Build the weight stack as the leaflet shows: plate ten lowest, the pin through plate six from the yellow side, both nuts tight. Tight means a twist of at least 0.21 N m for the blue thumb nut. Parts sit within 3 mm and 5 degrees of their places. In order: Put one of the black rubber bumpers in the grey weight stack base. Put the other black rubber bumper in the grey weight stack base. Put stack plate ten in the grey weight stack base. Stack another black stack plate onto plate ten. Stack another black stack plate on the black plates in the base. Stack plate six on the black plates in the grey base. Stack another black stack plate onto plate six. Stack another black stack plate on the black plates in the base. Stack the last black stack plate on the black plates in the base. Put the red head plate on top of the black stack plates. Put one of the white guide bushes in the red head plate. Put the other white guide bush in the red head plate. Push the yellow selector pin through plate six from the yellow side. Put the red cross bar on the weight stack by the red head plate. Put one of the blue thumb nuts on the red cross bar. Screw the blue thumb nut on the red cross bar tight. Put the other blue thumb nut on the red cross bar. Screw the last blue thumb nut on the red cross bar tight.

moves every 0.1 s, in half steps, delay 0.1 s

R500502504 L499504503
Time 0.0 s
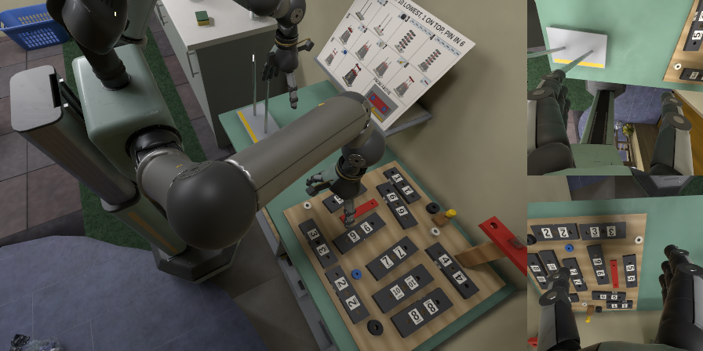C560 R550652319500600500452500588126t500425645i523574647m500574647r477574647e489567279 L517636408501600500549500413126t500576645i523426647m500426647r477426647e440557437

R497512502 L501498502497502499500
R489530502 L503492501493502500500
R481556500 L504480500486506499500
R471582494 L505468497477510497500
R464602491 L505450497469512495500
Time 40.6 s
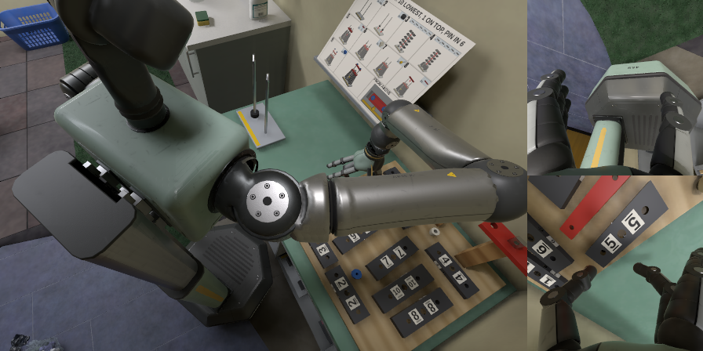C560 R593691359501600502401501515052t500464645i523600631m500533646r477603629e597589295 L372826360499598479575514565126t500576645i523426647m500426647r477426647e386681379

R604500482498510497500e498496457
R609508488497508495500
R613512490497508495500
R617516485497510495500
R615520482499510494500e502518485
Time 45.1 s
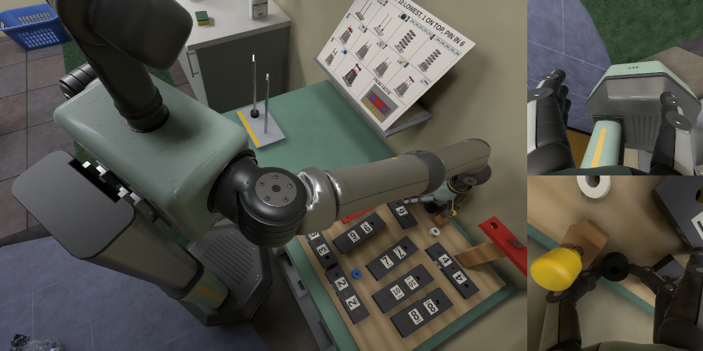C560 R663710344510599499407510534034t500474644i523598633m500525646r477597634e591618325 L372826360500598479575514565126t500576645i523426647m500426647r477426647e386681379

Rt500499500i500501500m500501500r500501499
hold
Rt500499500r500499501
Rt500499500i500498502m500500499
Rt500497500m500502500
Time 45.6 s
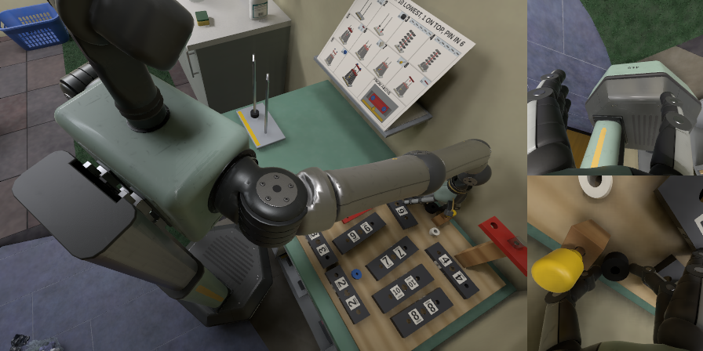C560 R664711344510599499407510534037t500472645i523600631m500527646r477600632e591618324 L372826360499598479575514565126t500576645i523426647m500426647r477426647e386681379

Rt500493500i500499501m500506500r500499501
Rr500501499
R517518501496502498500i500499501r500502499
Rr500502498
Ri500501498r500502498
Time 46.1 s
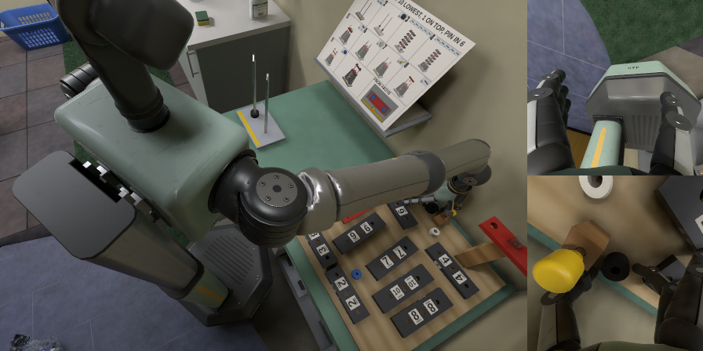C560 R664711344511599498407511535049t500466644i523601630m500532646r477602630e591618325 L372826360499598479575514565126t500576645i523426647m500426647r477426647e386681379

Ri500499501r500499501
Ri500498501r500498501
Ri500498501r500499501
R517516501503500501500i500500499r500501498
R517512501508500505500i500502498r500503497
R519510500511502507500i500499500r500502498e524472446
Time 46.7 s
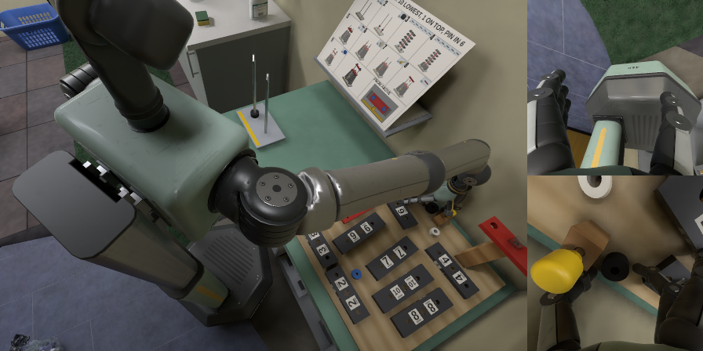C560 R664711344510600500407509535050t500465644i523601630m500532646r477602630e591618323 L372826360499598479575514565126t500576645i523426647m500426647r477426647e386681379

R519510500512502509500i500501499e519476451
R517512501i500501500
R515514502502500503500i500500501r500502498
R516512504i500500501
R518510506500500500500
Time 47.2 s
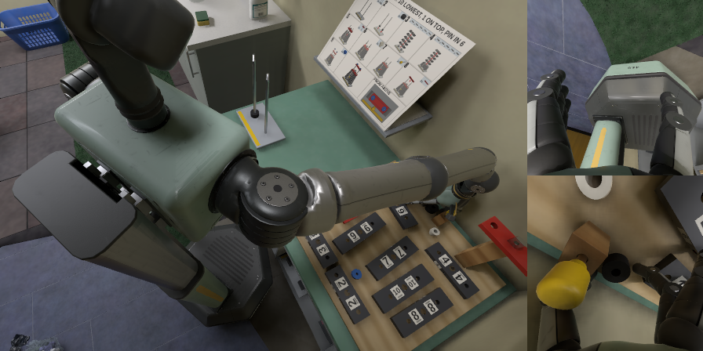C560 R664712343504600507406502535050t500465644i523603629m500532646r477602630e591619322 L372826360499598479575514565126t500576645i523426647m500426647r477426647e386681379

hold
Rt500501500m500499500r500501499
Rt500505500i500501499m500496500
Rt500508500m500492500
Rt500511500m500489500r500502498
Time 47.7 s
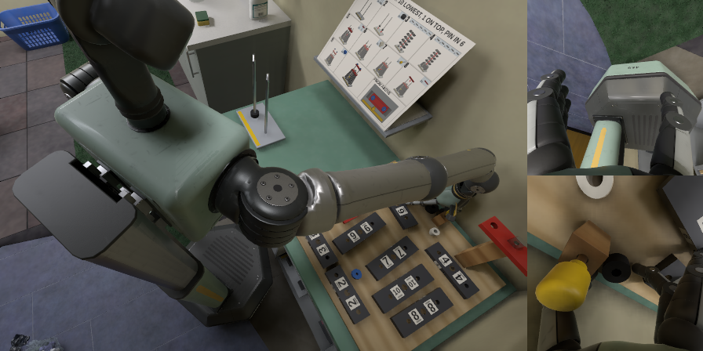C560 R664712344505600508406502535043t500468645i523601631m500529646r477601631e591619322 L372826360499598479575514565126t500576645i523426647m500426647r477426647e386681379

Rt500501500m500498500
Rt500505499i500499500m500493498r500500499
Rt500508498i500497503m500487496r500497502
Rt500510497i500494505m500485495r500494504
Rt500511497i500494505m500485496r500495504
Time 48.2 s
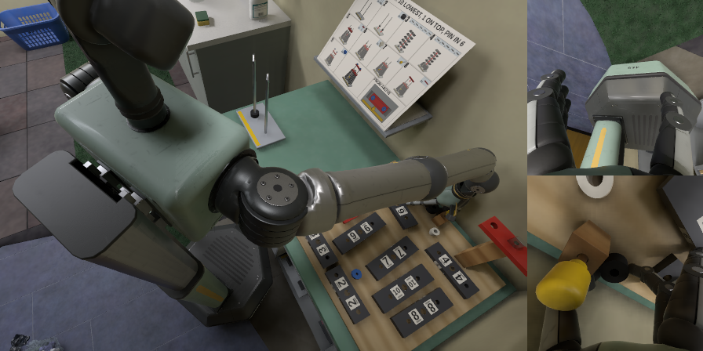C560 R664712344505600508406502535034t500473644i523598633m500524646r477594636e591619322 L372826360499598479575514565126t500576645i523426647m500426647r477426647e386681379

Ri500493505r500497502
Ri500494505r500498502
Ri500496503
hold
R516510504r500498501
R515500502r500497502
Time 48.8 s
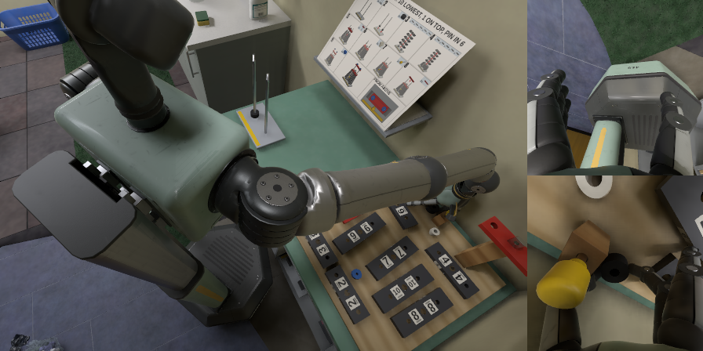C560 R664711344505600508406502535033t500473644i523591639m500524646r477591638e591619322 L372826360499598479575514565126t500576645i523426647m500426647r477426647e386681379

R511486503i500498501r500496503
R492468507498502501500r500496503
R467450515r500498501
R438440521499500503500i500497502r500501499e528424357
R417438524i500496502
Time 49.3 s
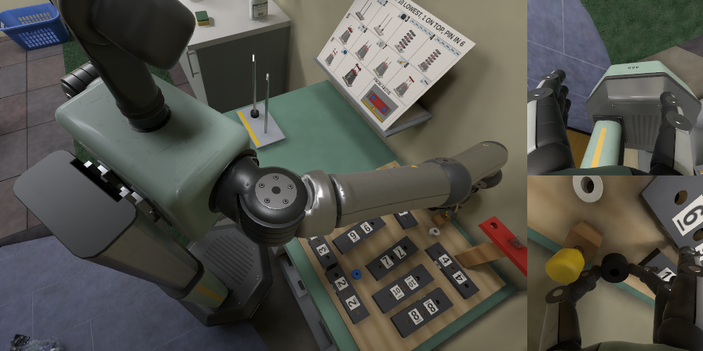C560 R658703345504600507407501536033t500473644i523589640m500524646r477586642e597605306 L372826360499598479575514565126t500576645i523426647m500426647r477426647e386681379

R407438528
R400444532
R395446535i500497502
R395446535i500496502e494466431
R393448536e493454453
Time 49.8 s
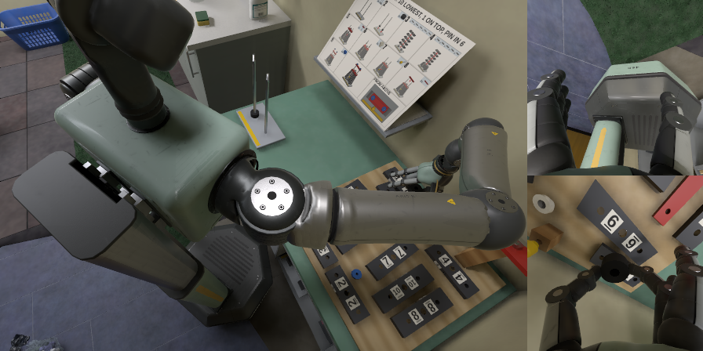C560 R631686352504600507407501536033t500473644i523584643m500524646r477585643e598596289 L372826360499598479575514565126t500576645i523426647m500426647r477426647e386681379

R392450537e493450465
R392452542e493452481
R398452543i500498500e493454492
R401454548e491448505
R399452554e488440519
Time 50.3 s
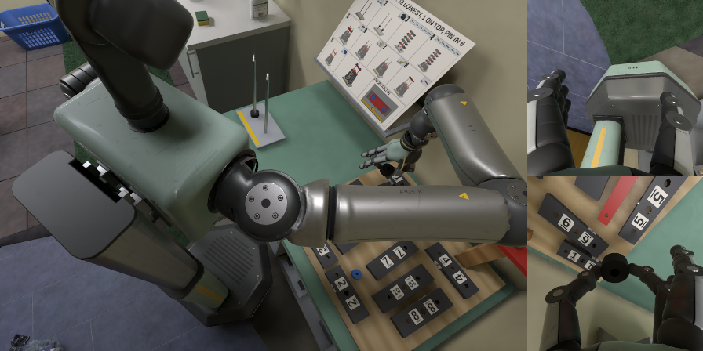C560 R602671363504600508407501536033t500473644i523579645m500524646r477585643e596583293 L372826360499598479575514565126t500576645i523426647m500426647r477426647e386681379

R403452556e484438528
R408454560e485446533
R411456565e477442544
R412454571e470434551
R414454575e464440557
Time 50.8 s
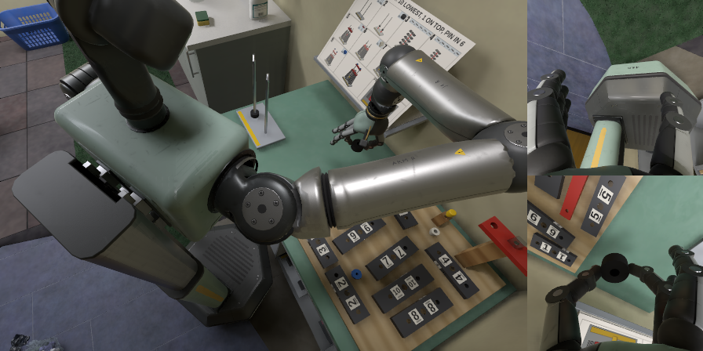C560 R577658378503600507407501536033t500473644i523578644m500524646r477585643e590567311 L372826360499598479575514565126t500576645i523426647m500426647r477426647e386681379

R416452578e460442557
R419452579e449436554
R421452578501498502500e445440552
R421454574e447454551
R419454575e443460553
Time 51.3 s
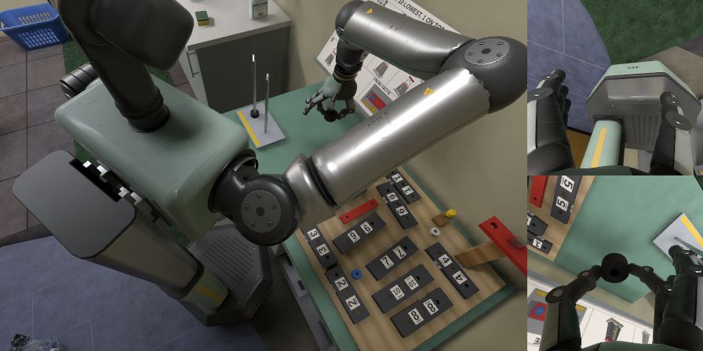C560 R554644398503600507406500535033t500473644i523578644m500524646r477585643e576555332 L372826360500598479575514565126t500576645i523426647m500426647r477426647e386681379

R415458577e434460554
R414460578e421452547
R413464576e415454544
R414468575
R414474575
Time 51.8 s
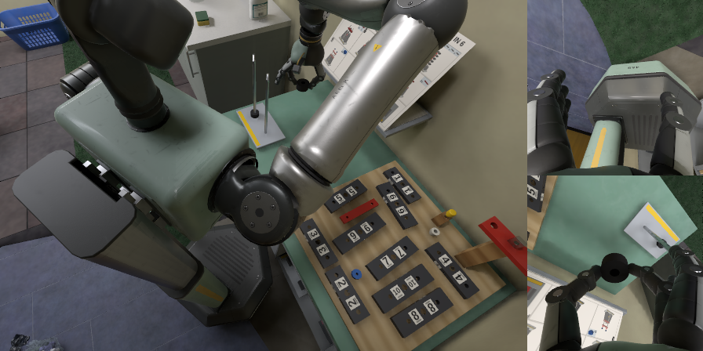C560 R530632418503600508406500535033t500473644i523578644m500524646r477585643e553547350 L372826360500598479575514565126t500576645i523426647m500426647r477426647e386681379

R414478578
R424486571498500501500
R442494558
R464498538
R486500520
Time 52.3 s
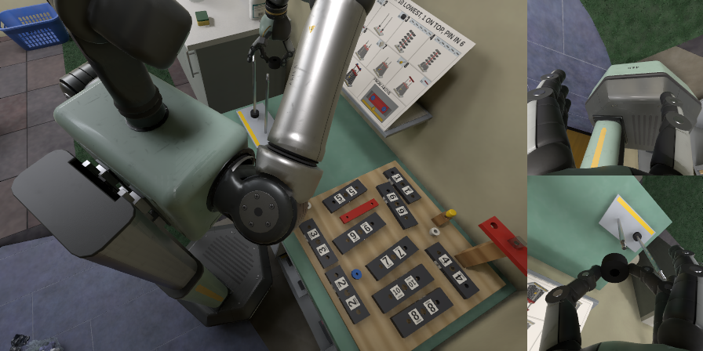C560 R509627435503600507406500535033t500473644i523578644m500524646r477585643e532550363 L372826360500598479575514565126t500576645i523426647m500426647r477426647e386681379

R500502507
hold
hold
hold
R499510498500500500500
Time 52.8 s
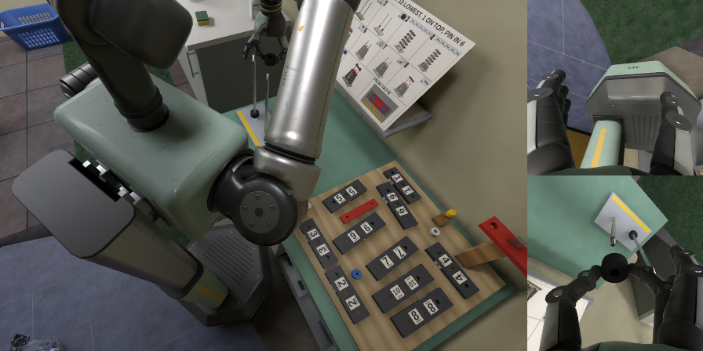C560 R508627436503600507406500535033t500473644i523578644m500524646r477585643e531550363 L372826360500598479575514565126t500576645i523426647m500426647r477426647e386681379

R499518491
R499528482e528482476
R497534479500500500500
R496536486
R498532497
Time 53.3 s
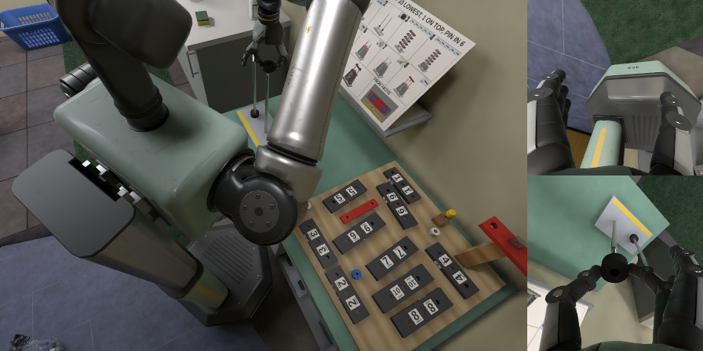C560 R507633432503600508406501535033t500473644i523578644m500524646r477585643e536551362 L372826360500598479575514565126t500576645i523426647m500426647r477426647e386681379

R501530502 L501502502
R503532501500500500500
R503534501506500499500
R503532501514500496500
R502532499525500492500
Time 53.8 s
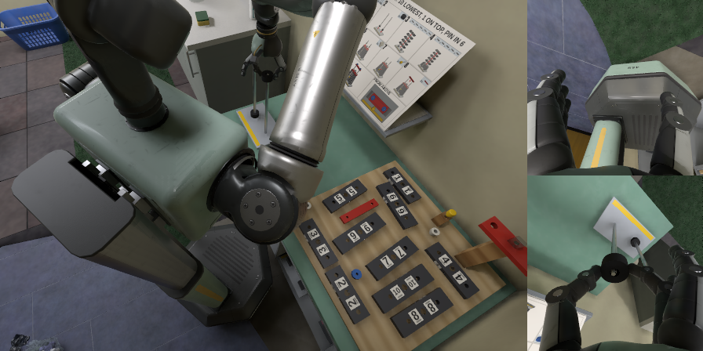C560 R507641431505599511406501535033t500473644i523578644m500524646r477585643e540554363 L372826360500598479575514565126t500576645i523426647m500426647r477426647e386681379

R501534497537500487500
R500536496544500483500
R498538497545500485500e503484486
R499550498535498488500e493494500
R500564500522498494500e485510514
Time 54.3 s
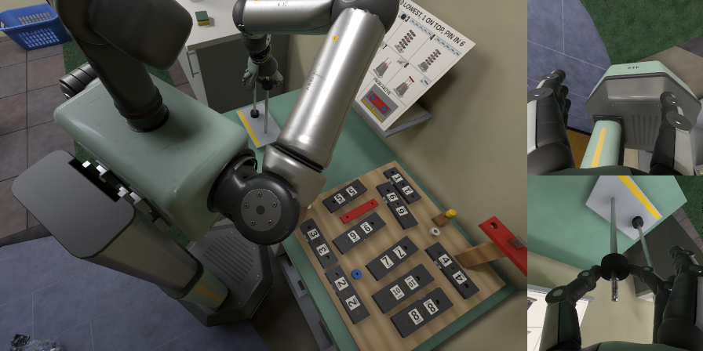C560 R506650431517588544406501535033t500473644i523578644m500524646r477585643e546555361 L372826360500598479575514565126t500576645i523426647m500426647r477426647e385681379

R501580502e484524524
R502588503498500501500e484534528
R502592503e483538529
R501596502497500502500
R499598503
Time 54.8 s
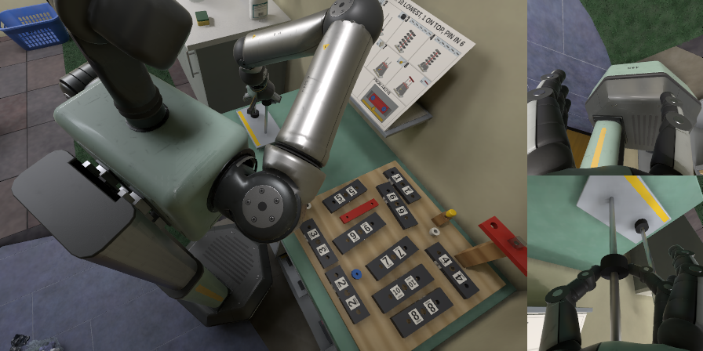C560 R506671431519586548406501535033t500473644i523578644m500523646r477585643e544568369 L372826360500598479575514565126t500576645i523426647m500426647r477426647e386681379

R501602502
R499602503
R500598504e500576519
R499594503e513592511
R501586502e507580508
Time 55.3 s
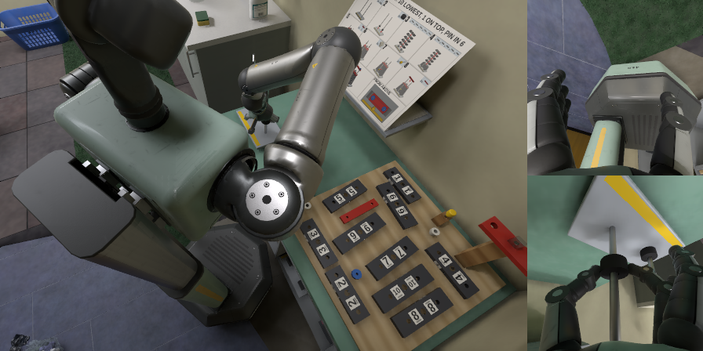C560 R507698431519586547406501535033t500473644i523578644m500523646r477585643e545591374 L372826360500598479575514565126t500576645i523426647m500426647r477426647e386681379

R499568503e496552505
R500546504e498536501
R499530503501500502500e504524500
R502518503e504514495
Re503506498
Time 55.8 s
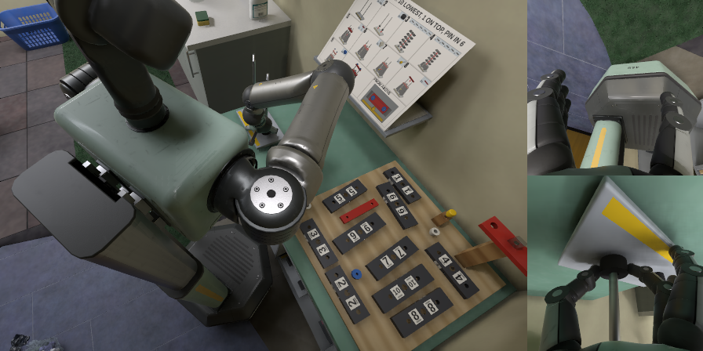C560 R507710431518586548406500535033t500472644i523579644m500523646r477585643e547602374 L372826360500598479575514565126t500576645i523426647m500426647r477426647e386681379

Le491498493
hold
hold
Rt500509498i500499501m500490497r500503498
Rt500503499m500497499r500501499
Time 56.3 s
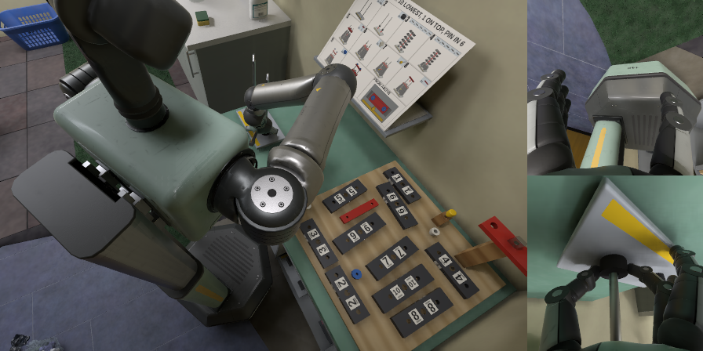C560 R507711431517586548406500535033t500472644i523579644m500523646r477585643e548603374 L372826360500598479575514565126t500576645i523426647m500426647r477426647e386681379

Rt500499500i500499500m500501500r500501500
Ri500500499
Rt500499500m500501500r500502499
Ri500501500m500501500
Rt500498500i500504499m500504500r500502499
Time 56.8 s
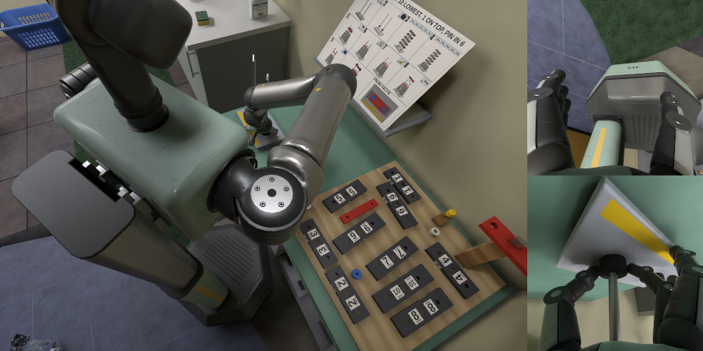C560 R506711431517586548406499535037t500470645i523579644m500524646r477585643e548603374 L372826360500598479575514565126t500576645i523426647m500426647r477426647e386681379

Rt500493500i500507497m500508500r500507495
R503506501t500491500i500513493m500509500r500511493
Ri500519488m500507500r500508495
Rt500497500i500515490r500512491
Rt500501500i500509493r500508494
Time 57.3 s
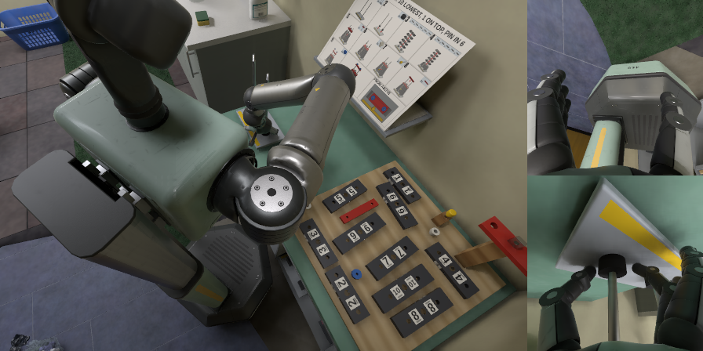C560 R506711431518586548406500535054t500462645i523596634m500533646r477593637e547603374 L372826360500598479575514565126t500576645i523426647m500426647r477426647e385681379

Rr500506495
Ri500502498r500505496
hold
Ri500501499
hold
R501496497
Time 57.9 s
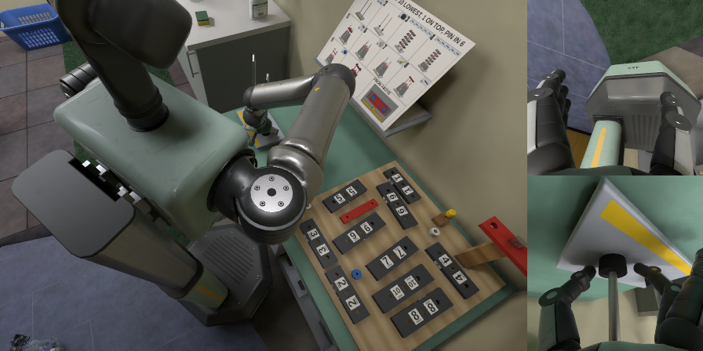C560 R506711431518586548406500535054t500463645i523602629m500534646r477601631e547603374 L372826360500598479575514565126t500576645i523426647m500426647r477426647e386681379

R498486492r500502498
R495472484
R495462480
R497468483
R498480489
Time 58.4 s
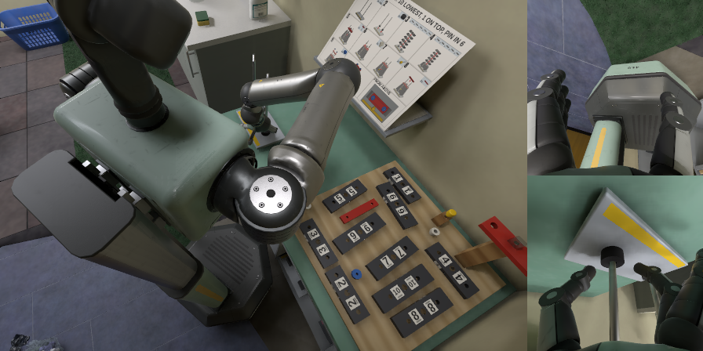C560 R505703427518586548406500535054t500463645i523602629m500534646r477601631e549598373 L372826360500598479575514565126t500576645i523426647m500426647r477426647e386681379

R500492496
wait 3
Rt500498501i500499501m500503501r500501499
Rt500489503i500493506m500512503r500495504
Rt500478504i500482512m500523503r500484511
Rt500468501i500476515m500533500r500477513
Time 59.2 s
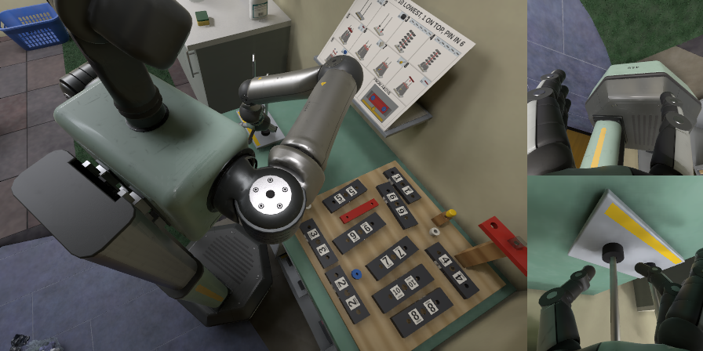C560 R504701426518586548406500535066t500458646i523599632m500541648r477597634e549597373 L372826360500598479575514565126t500576645i523426647m500426647r477426647e386681379

Rt500471498i500478512r500482510
Rr500489504
Rt500490497i500494503m500508498r500496501
Rt500495498
hold
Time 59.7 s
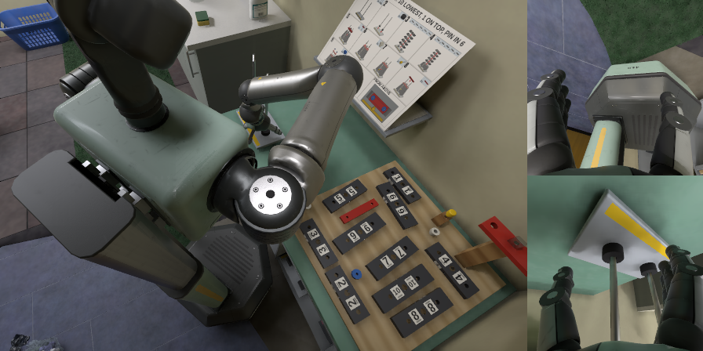C560 R504701426518586548406500535126t500427646i523575647m500572647r477574647e549597373 L372826360500598479575514565126t500576645i523426647m500426647r477426647e386681379

R505502492t500502499i500496500m500497500r500496500
R513500478498500501500t500506500i500493500m500493500r500493500
R528494457492500502500t500509500i500490500m500490500r500490500
R544490434484500505500t500510500i500490500m500489500r500490500e545464470
R562492421477500509500t500509500i500489500m500489500r500490500e564460455
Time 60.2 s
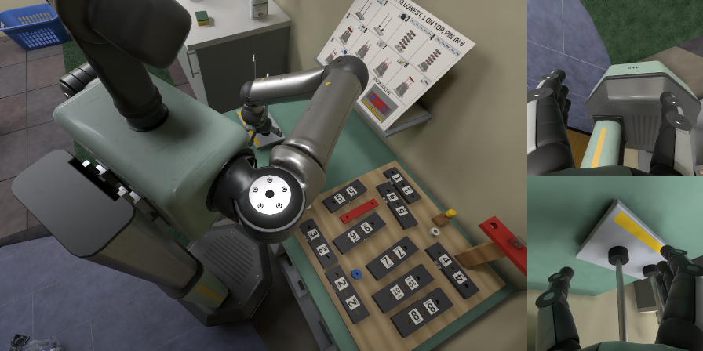C560 R508700419517588544406500535114t500433646i523565647m500564647r477565647e556594369 L372826360500598479575514565126t500576645i523426647m500426647r477426647e386681379

R578498420469502511500t500508499i500490499m500490499r500489499
R588506429466500513500t500506499i500490499m500490499r500489499
R595510436466500513500t500506500i500490500m500490500r500489500
R594514443467500511500t500507500i500495500m500495500r500495500e557478435
R590514448468500510500t500508499i500494500m500495500r500495500e544478441 Le494498490
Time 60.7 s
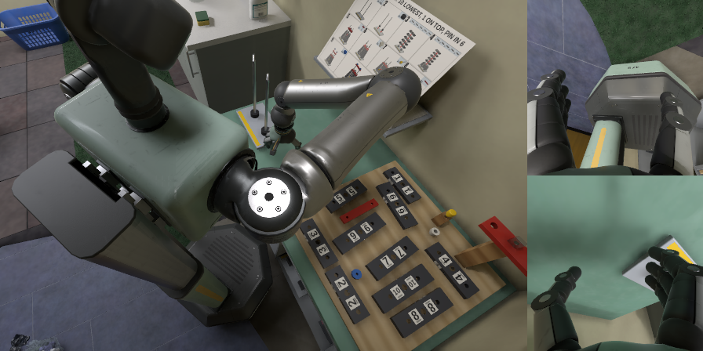C560 R529700398507598519406500535089t500443645i523550647m500549647r477549646e577590351 L372826360499598479575514565126t500576645i523426647m500426647r477426647e386681379

R575512457473500509500t500509500r500497500e536484451
R552510471481500507500t500500501m500497500r500497500
R531506486489500504500t500498500m500499500
R516506495t500501499
Rt500502499
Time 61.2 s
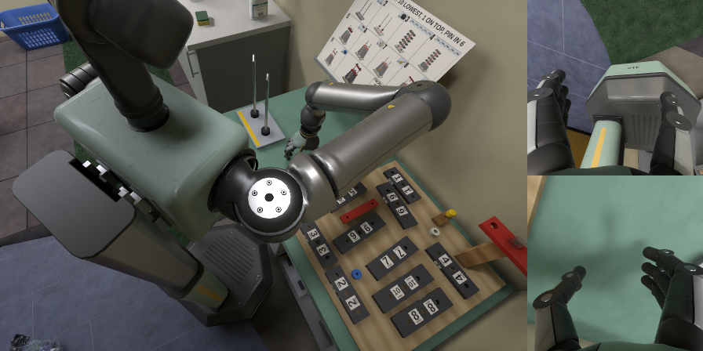C560 R544701389500600501406500535081t500447645i523546646m500545646r477546646e582589344 L372826360499598479575514565126t500576645i523426647m500426647r477426647e386681378

Rt500507500i500497500m500498500r500497500
Rt500502500i500500501m500500501r500500501
R501500502t500503500i500501500m500501500r500501500 L500498500
R501488502i500501500m500501500r500501500e504472491 L500486500e490482499
R504470502e504454491 L501470502e492466495
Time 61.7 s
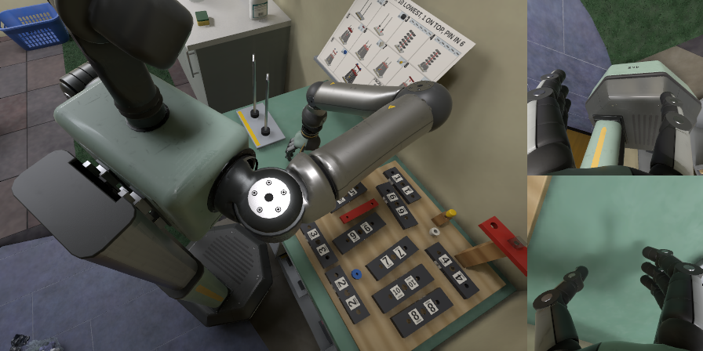C560 R544700388500600501406500535076t500452645i523545647m500546647r477545647e582588344 L372825360499598479575514565126t500576645i523426647m500426647r477426647e385679379

R504456502e504444491 L501456502e485452502
R503454501e505444490 L501452502e477446512
R501460502e505448490 L501456502e484452505
R502462503e504450491 L503460501e491456496
R504466502e505452492 L503464501e496460489
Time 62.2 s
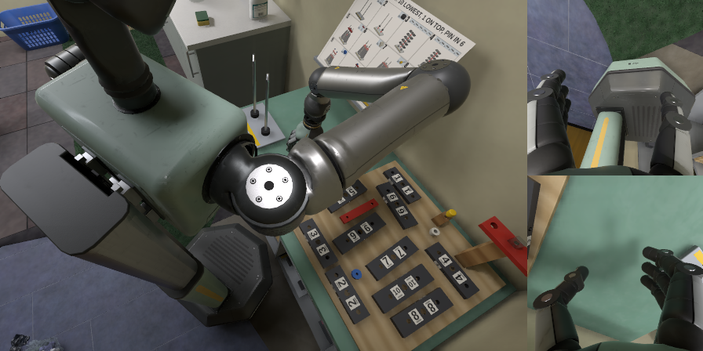C560 R544687388501600501406500535076t500453645i523545647m500545647r477545647e582576343 L372812360499598479575514565126t500576645i523426647m500426647r477426647e383666382

R504474502e503456493 L501474502e510470470
Re503472493 L500488500e510486470
hold
hold
hold
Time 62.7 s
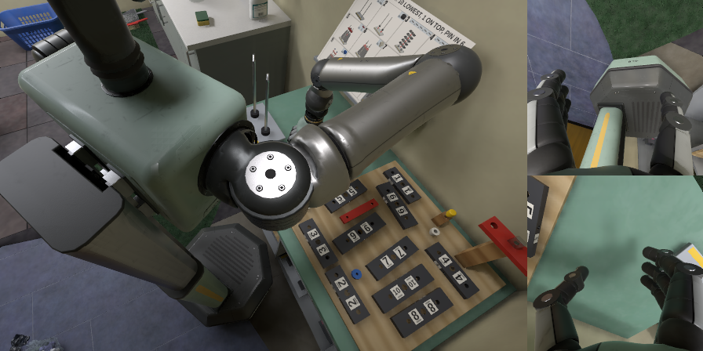C560 R544684388501600501406500535076t500453645i523545647m500545647r477545647e582572344 L372808360499598479575514565126t500576645i523426647m500426647r477426647e386663379

hold
B500501499
B502508492
B506522479
B510537464
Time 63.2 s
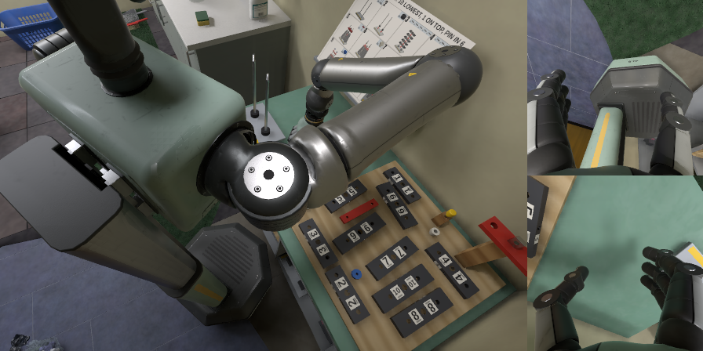C560 R544684388500600502407500538076t500453645i523545647m500545647r477545647e580571343 L371808365499598480577514563126t500576645i523426647m500426647r477426647e385663384

B513547454
B517553447
B520553445
B515547453
B509536466
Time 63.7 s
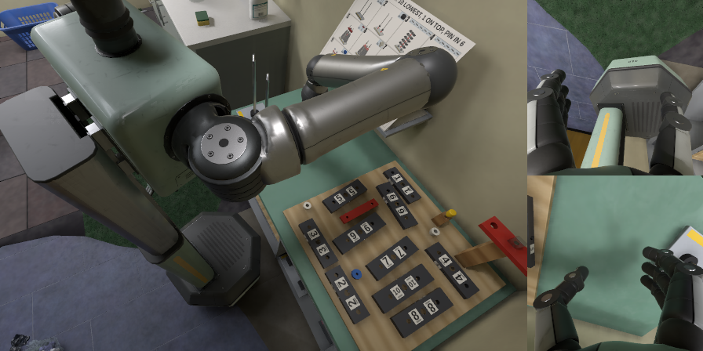C560 R539684395501600501416500553076t500453645i523545647m500546647r477545647e566571343 L365808402495598480587514548126t500576645i523426647m500426647r477426647e382663415

L500508496 B504522479
hold
hold
L495510503
hold
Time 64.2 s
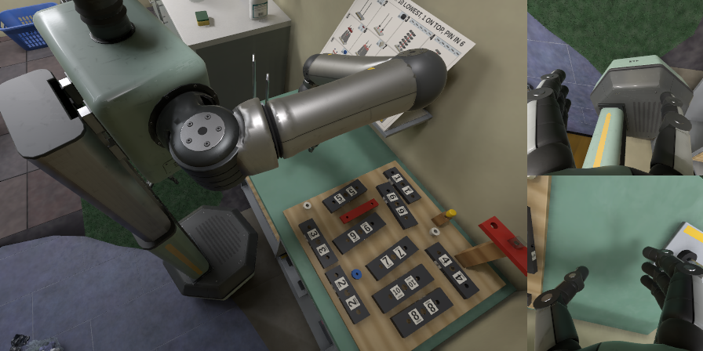C560 R538683393501600501418500557076t500453645i523545647m500546647r477545647e563571343 L365807407494598480588514545126t500576645i523426647m500426647r477426647e382664420

L499516510
L499518505500500500500
hold
hold
L497512502
